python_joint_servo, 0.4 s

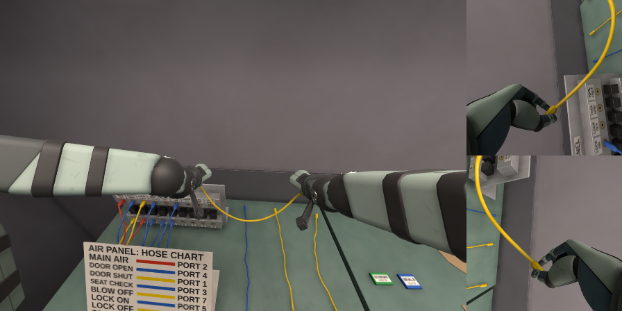R joints 170 -4 12 128 11 10 -33, 508 -184 1216, 36 -45 -82, 84 53 8, 2, tips 14 29 104, 14 51 105, 6 38 52, -9 37 47. L joints 153 24 44 126 53 15 -41, 509 165 1216, 36 46 -82, -85 53 -8, 2, tips 13 -30 105, 13 -52 105, 6 -38 53, -9 -36 47. Torso joints 847. Base. Camera 144 1 1598, 81 9 -58, 11 -99 -1
right.servo_j([2.961, -0.071, 0.210, 2.236, 0.196, 0.182, -0.576])
right.gripper.move(0.002)
right.move_thumb(0.014, 0.029, 0.104)
right.move_index(0.014, 0.051, 0.105)
right.move_middle(0.006, 0.038, 0.052)
right.move_ring(-0.009, 0.037, 0.047)
left.servo_j([2.674, 0.428, 0.774, 2.206, 0.919, 0.256, -0.707])
left.gripper.move(0.002)
left.move_thumb(0.013, -0.030, 0.105)
left.move_index(0.013, -0.052, 0.105)
left.move_middle(0.006, -0.038, 0.053)
left.move_ring(-0.009, -0.036, 0.047)
torso.move(0.847)
base.move(0.000, 0.000, 0.000)

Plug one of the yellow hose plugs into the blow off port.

right.servo_j([2.961, -0.069, 0.208, 2.236, 0.195, 0.182, -0.579])
right.gripper.move(0.000)
right.move_thumb(0.015, 0.039, 0.101)
right.move_index(0.015, 0.041, 0.102)
right.move_middle(0.006, 0.038, 0.053)
right.move_ring(-0.009, 0.036, 0.047)
left.servo_j([2.673, 0.426, 0.775, 2.204, 0.915, 0.255, -0.716])
left.gripper.move(0.000)
left.move_thumb(0.015, -0.041, 0.101)
left.move_index(0.015, -0.041, 0.102)
base.move(-0.008, 0.086, -0.002)
